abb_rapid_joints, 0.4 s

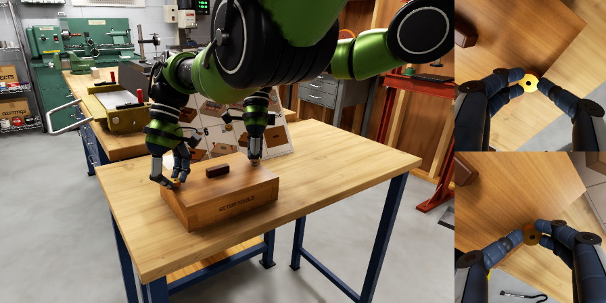R joints -14 27 54 26 -100 57, 580 -69 87, 10 -11 -99, 73 -67 15, 14, tips 0 -16 143, 12 14 145, -12 17 146. L joints -10 28 53 -26 -99 -57, 603 157 88, 5 -14 -99, -39 91 -15, 14, tips 0 16 143, 12 -15 146, -12 -14 145. Torso joints 841. Base. Camera 59 416 427, 73 -55 -41, -60 -80 0
T_ROB_R: MoveAbsJ [-13.7,27.4,54.3,25.7,-99.5,56.8], vmax, fine, tool0;
T_ROB_R: g_MoveTo 14.2;
T_ROB_R: Set_thumb [0.0,-16.0,143.2];
T_ROB_R: Set_index [11.5,13.6,144.7];
T_ROB_R: Set_middle [-11.5,17.1,145.7];
T_ROB_L: MoveAbsJ [-10.4,28.2,53.3,-25.7,-99.3,-56.6], vmax, fine, tool0;
T_ROB_L: g_MoveTo 13.7;
T_ROB_L: Set_thumb [0.0,16.3,143.4];
T_ROB_L: Set_index [11.5,-15.2,145.6];
T_ROB_L: Set_middle [-11.5,-14.0,145.3];
Set_torso [840.9];
Set_base [0.0,0.0,0.0];

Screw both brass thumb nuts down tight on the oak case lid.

T_ROB_R: MoveAbsJ [-13.2,19.3,67.0,29.5,-73.0,110.8], vmax, fine, tool0;
T_ROB_R: g_MoveTo 0.0;
T_ROB_R: Set_thumb [0.0,5.9,133.1];
T_ROB_R: Set_index [11.5,-1.5,138.2];
T_ROB_R: Set_middle [-11.5,-2.6,137.4];
T_ROB_L: MoveAbsJ [-11.1,20.1,65.9,-29.9,-72.9,-110.3], vmax, fine, tool0;
T_ROB_L: g_MoveTo 0.0;
T_ROB_L: Set_thumb [0.0,-2.5,134.8];
T_ROB_L: Set_index [11.5,-0.3,139.6];
T_ROB_L: Set_middle [-11.5,-0.1,139.5];
Set_base [-0.1,0.0,0.0];
